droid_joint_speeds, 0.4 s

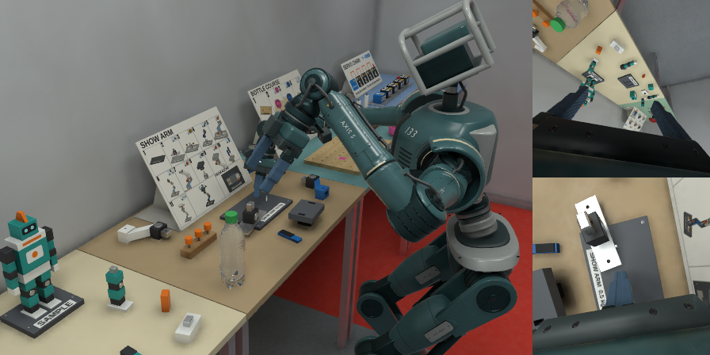R joints 73 36 -76 79 -94 73 -30, 564 -143 63, 12 33 -94, 94 -34 0, 0. L joints 120 74 -77 103 79 -107 47, 441 442 405, 52 24 -82, -42 91 0, 110. Torso joints 275. Base. Camera 245 1434 861, 16 -89 -42, -98 -18 0

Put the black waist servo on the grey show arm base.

[0.03, -0.19, -0.02, -0.06, -0.01, 0.03, -0.02, 0.63, 0.00, 0.00, 0.00, 0.00, 0.00, 0.00, 0.00, 0.00, 0.000, 0.000, 0.000, 0.000]
